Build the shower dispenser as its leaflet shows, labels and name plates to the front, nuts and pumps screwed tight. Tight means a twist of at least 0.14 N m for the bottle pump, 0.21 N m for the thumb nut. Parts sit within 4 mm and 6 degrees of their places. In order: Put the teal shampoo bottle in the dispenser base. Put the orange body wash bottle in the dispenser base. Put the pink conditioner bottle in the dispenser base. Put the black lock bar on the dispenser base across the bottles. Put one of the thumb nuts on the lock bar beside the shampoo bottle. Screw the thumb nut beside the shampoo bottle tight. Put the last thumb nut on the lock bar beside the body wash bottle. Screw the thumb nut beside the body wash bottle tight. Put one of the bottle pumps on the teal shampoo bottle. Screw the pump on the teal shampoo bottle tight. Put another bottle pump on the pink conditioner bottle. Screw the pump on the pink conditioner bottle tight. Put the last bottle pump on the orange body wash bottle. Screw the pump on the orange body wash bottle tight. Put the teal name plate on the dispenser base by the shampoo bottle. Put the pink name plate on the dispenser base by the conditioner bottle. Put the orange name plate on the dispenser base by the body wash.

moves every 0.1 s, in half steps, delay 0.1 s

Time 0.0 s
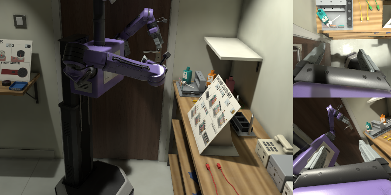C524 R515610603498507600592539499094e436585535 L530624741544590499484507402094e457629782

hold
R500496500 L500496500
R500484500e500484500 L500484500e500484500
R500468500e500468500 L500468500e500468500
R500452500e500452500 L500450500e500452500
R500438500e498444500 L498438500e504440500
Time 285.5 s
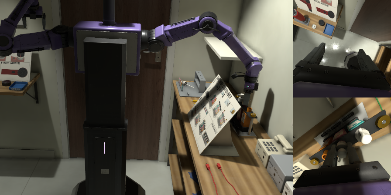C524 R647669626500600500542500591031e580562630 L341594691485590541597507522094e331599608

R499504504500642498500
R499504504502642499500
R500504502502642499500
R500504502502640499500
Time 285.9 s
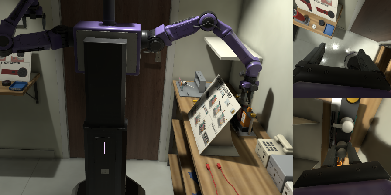C524 R646669626501600499594500533031e582562637 L341594691485590541597507522094e331599608

R501504502502640500500
R501504502500640500500
R501504502500640500500
R501504502500634498500
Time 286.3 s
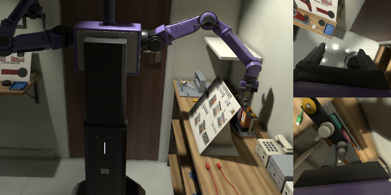C524 R646669626500600500590500456031e583562643 L341594691485590541597507522094e331599608

R501504502500596498500
R501504502500554498500
hold
hold
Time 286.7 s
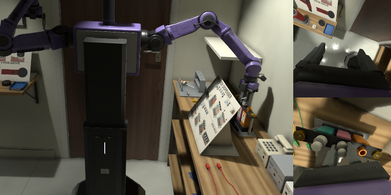C524 R646669626500600500549500413031e583563647 L341594691485590541597506522094e331599608

hold
R502504500500500500500
hold
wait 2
R502504500500498500514
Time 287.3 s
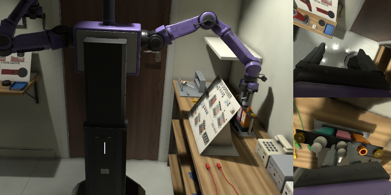C524 R646669626500600500546500411031e583563647 L341594691485590541597506522094e331599608

R502504500500498500509
hold
hold
R500490500500492500524
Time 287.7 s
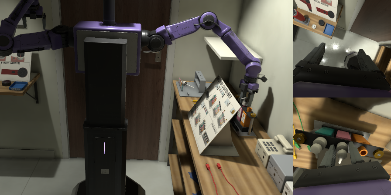C524 R647670626500600500546500411040e583563647 L342593691485590541597507522094e331599608

R500478500500478500500
R500476500500450500500
R500482500500414500500
R500492502500386500500e493488478
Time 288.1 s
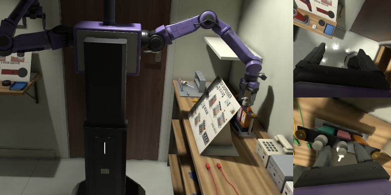C524 R647667626500600500556500417064e582562646 L341594691485590541597507522094e331599608

R500496500500370500500e494492474
R498500500500366500500
R500500500500364500500
R500500500500362500500
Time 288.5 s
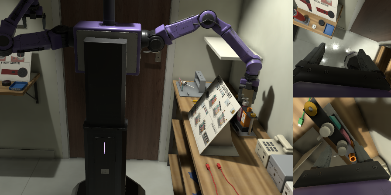C524 R647666626501600500596499471064e581560642 L341594691485590541597507522094e331599608

R500500500500362500500
R500500500498362500500
R500500500498362500500
R500500500498362500500
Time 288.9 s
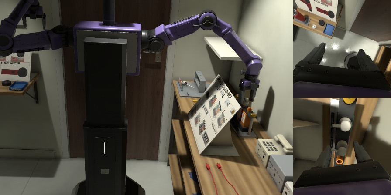C524 R646666626501600500588499547064e580560635 L341594691485590541597507522094e331599608

R500500500500362502500
R500500500500362502500
R500500500500362500500
R500500500500364500500
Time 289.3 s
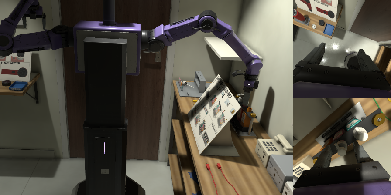C524 R646666626500600500538500592064e579561628 L341594691485590541597507522094e331599608

R500500500498364500500
R500500500498364500500
R500500500498364500500
R500500500500364500500
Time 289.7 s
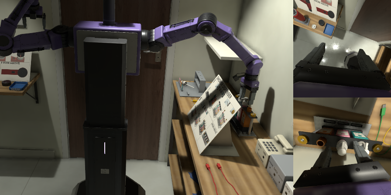C524 R647666626501600500454500589064e577563620 L341594691485590541597507522094e331599608

R500500500500364500500
R500500500500362500500
R500500500498362500500
R500500500498362500500
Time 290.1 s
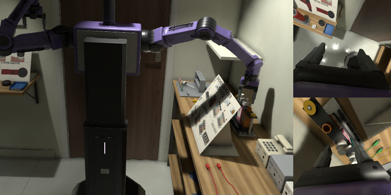C524 R646666626500600500405500530064e576568613 L341594691485590541597507522094e331599608

R500500500498362500500
R500500500498362500500
R500500500500362500500
R500506500500378500480
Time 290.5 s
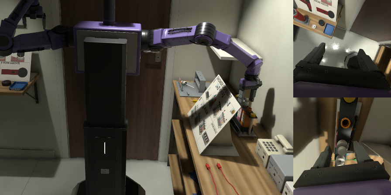C524 R646666626501600500411500454064e574573607 L341594691485590541597507522094e331599608

R500516500500406500500
R500522500498440500500
hold
R500508500500488500500
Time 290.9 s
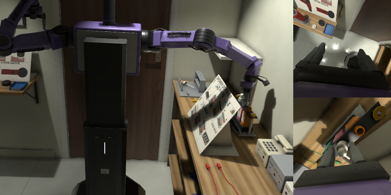C524 R646668626500600500452500412044e573578604 L341594691485590541597507522094e331599608

hold
R500500500
R500500500500500500500
R500500500500500500460
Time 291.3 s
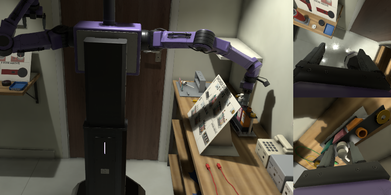C524 R646669626500600500457500410044e573579604 L341594691485590541597507522094e331599608

R500500500500500500460
R500500500500500500469
hold
R500500500500524500500e501498502
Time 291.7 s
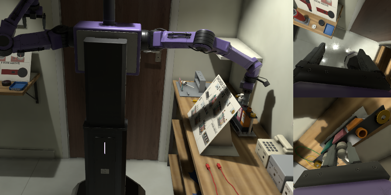C524 R646669626500600500457500410031e573579604 L341594691485590541597507522094e331599608

R500500500500566500500
R500500500500606500500
R500500500500628500500
R500500502500636500500
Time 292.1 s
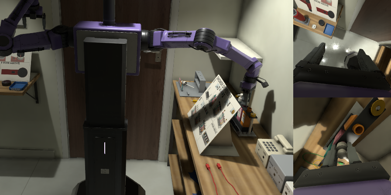C524 R646669626500600500440500420031e574577605 L341594691485590541597507522094e331599608

R500500502500638500500e511468531
R500500502500640500500
R500500502502640500500
R500500500502640499500
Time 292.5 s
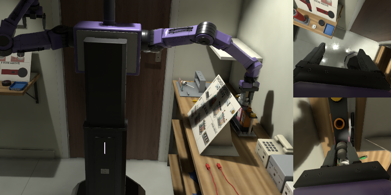C524 R646670626500600499400500494031e576572611 L341594691485590541597507522094e331599608

R500500500502640499500
R500500500500638500500
R500500500500638500500
R500500502502638500500
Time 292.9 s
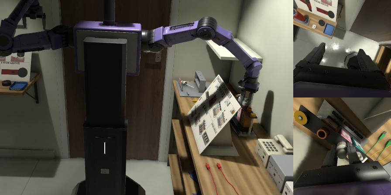C524 R646670626501600500426501567031e578567618 L341594691485590541597507522094e331599608

R500500502502638500500
R500500502502640500500
R500500502502640500500
R500500502502640499500
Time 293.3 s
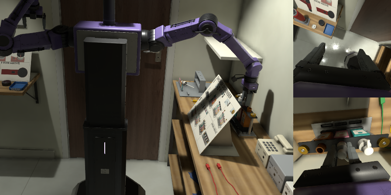C524 R646670626500600499495501600031e580564625 L341594691485590541597507522094e331599608

R500500502502640499500
R500500502500640498500
R500500502502640499500
R500500500502638499500
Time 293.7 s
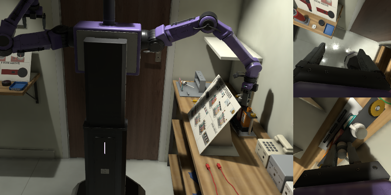C524 R646670626500600499568500573031e581562633 L341594691485590541597507522094e331599608

R500500500502638499500
R500500500500640500500
R502500500500640500500
R502500500500640500500
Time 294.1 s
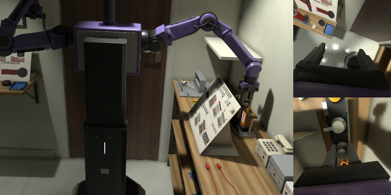C524 R646670626500600500600500503031e582562639 L341594691485590541597507522094e331599608

R502500500500640498500
R500500500500640498500
R500500500500640498500
R500500500500616498500
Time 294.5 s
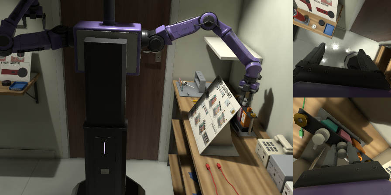C524 R646670626500600500572500431031e583563645 L341594691485590541597507522094e331599608

R500500500500574498500
hold
R500500500500512500500
hold
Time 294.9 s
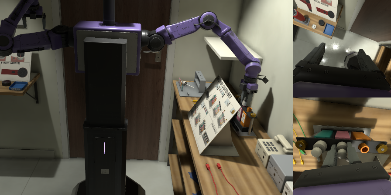C524 R646670626500600500529500404031e583564648 L341594691485590541597507522094e331599608

hold
hold
R500500500500500500515
R500500500500500500509
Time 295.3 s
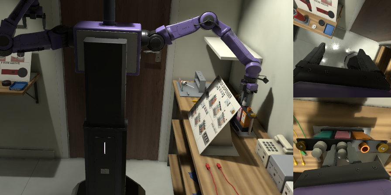C524 R646670626500600500528500404036e583564648 L341594691485590541597507522094e331599608

R500498500500498500518
R500488500500486500500
R500478500500466500500
R500478500500434500500
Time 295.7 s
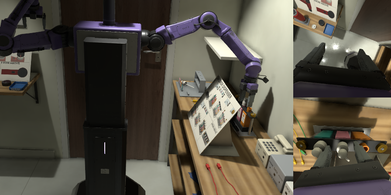C524 R646669626500600500532500405064e583563647 L341594691485590541597507522094e331599608

R500486500500404500500e494488482
R500496500500382500500e495492478
R500500500500374500500
R500500500500370500500
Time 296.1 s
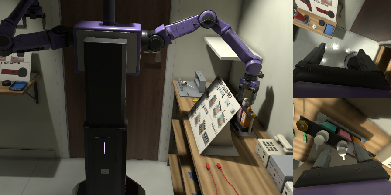C524 R647667626501600500576499434064e582561645 L341594691485590541597507522094e331599608

R500500500500370500500
R500500500500370500500
R500500500498370500500
R500500500498370500500
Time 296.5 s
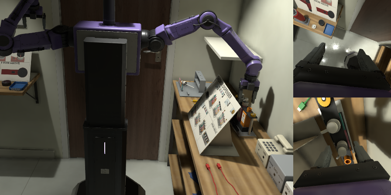C524 R646667626501600500600499502064e581560639 L341594691485590541597507522094e331599608

R500500500498370501500
R500500500500368502500
R500498500500368502500
R500500500500370500500
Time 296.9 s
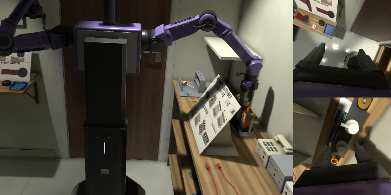C524 R647667626500600500572500570064e580561633 L341594691485590541597507522094e331599608

R498500500500370500500
R500500500500370500500
R500500500500370500500
R500500500500370500500
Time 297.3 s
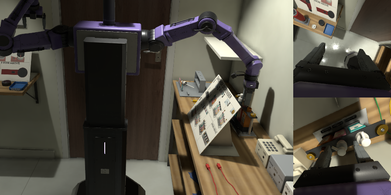C524 R646667626501600500506500600064e579562625 L341594691485590541597507522094e331599608

R500502500498376500480
R500510500498398500500
R500520502498426500500
R500520500500456500500
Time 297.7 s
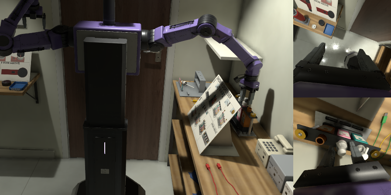C524 R646668626501600500443501582044e577565619 L341594691485590541597507522094e331599608

hold
hold
hold
hold
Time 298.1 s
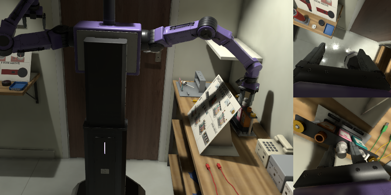C524 R646670626501600500432500574044e578567617 L341594691485590541597507522094e331599608

R500500502500500500460
R500500502500500500460
R500500500500500500469
R500500500
R500500500500508500500
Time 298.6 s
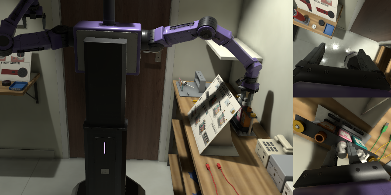C524 R646670626501600500432501574031e578567617 L341594691485590541597507522094e331599608

R500500500500546500500
R500500500500588500500
R500500500500620500500
R500500500500632500500
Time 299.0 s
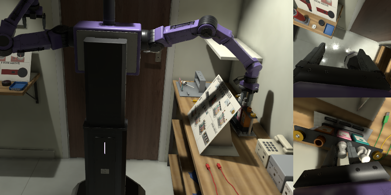C524 R646670626501600500456501590031e578566619 L341594691485590541597507522094e331599608

R500500500500638500500
R500500502502640500500
R500500502502640500500
R500500502502640499500
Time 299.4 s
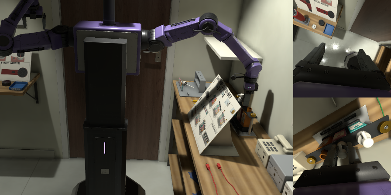C524 R646670626500600499532500595031e580563627 L341594691485590541597507522094e331599608

R500500502500640498500
R500500502500642500500
R500500502500642500500
R500500500502642499500
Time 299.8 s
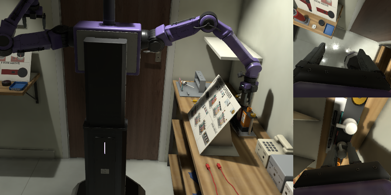C524 R646670626500600499590500543031e581562634 L341594691485590541597507522094e331599608

R500500500502640499500
R500500500502640499500
R500500500500640500500
R500500500500642500500
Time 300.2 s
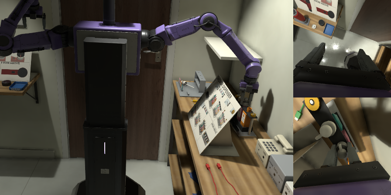C524 R646670626500600500594500465031e582562640 L341594691485590541597507522094e331599608

R500500500500642500500
R500500500500634498500
R500500500500596498500
R500500502500554500500
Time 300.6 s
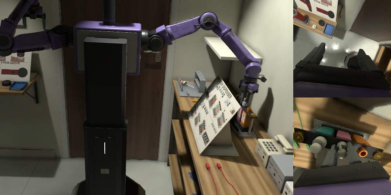C524 R646670626500600500542500409031e583563646 L341594691485590541597507522094e331599608

hold
hold
R500500500
hold
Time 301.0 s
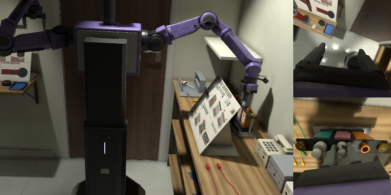C524 R646670626500600499528499404031e583564647 L341594691485590541597507522094e331599608

R500500500500500500515
R500500500500500500509
hold
hold
R500494500500492500524
